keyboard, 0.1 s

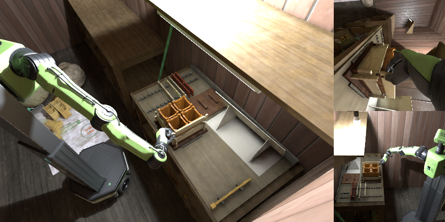R -39 896 514, 64 59 48, -50 -14 85, 3, tips 15 38 123, 25 55 125, 8 56 125, -10 37 58. Base. Camera 1054, -6 80 60, 100 8 0

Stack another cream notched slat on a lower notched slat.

> f3 x3
